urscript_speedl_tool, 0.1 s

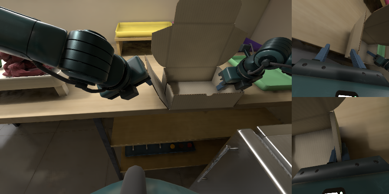R 306 317 413, -6 88 48, 99 0 12, 10. L -24 235 305, 28 73 63, 88 -46 15, 65. Base. Head -4 42. Camera 340, 0 67 74, 100 0 0

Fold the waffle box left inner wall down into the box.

speedl(in_tool([0.000, 0.000, 0.000, 0.00, 0.00, 0.00]), a=5) # right
rq_move(245) # right
speedl(in_tool([0.037, 0.039, 0.023, 0.02, -0.18, 0.03]), a=5) # left
rq_move(100) # left
set_base([0.000, 0.000, 0.00])
set_head([0.00, 0.00])
